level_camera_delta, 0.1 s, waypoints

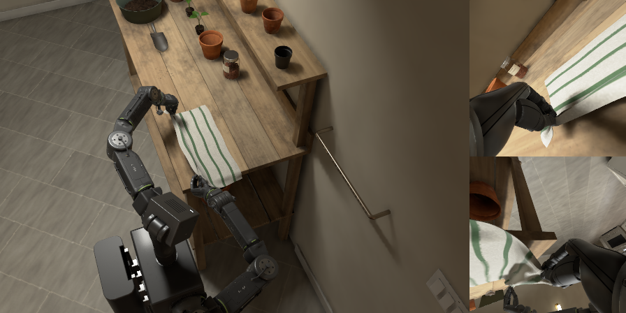R -143 1547 1064, -19 0 98, -70 70 -14, 0, tips 12 38 104, 19 43 106, 2 39 106, -11 38 102, -24 40 92. L -286 1558 1432, -6 99 8, -81 0 -58, 0, tips 11 -34 105, 18 -42 105, 3 -39 106, -11 -39 103, -24 -40 92. Camera 1623, 0 80 60, 100 0 0

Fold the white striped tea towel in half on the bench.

R504498501498501507500t506536475i496474485m503488492r500500500l500501500 L504498502499500499501t509459473i498522488m502512493r500499500l500500500
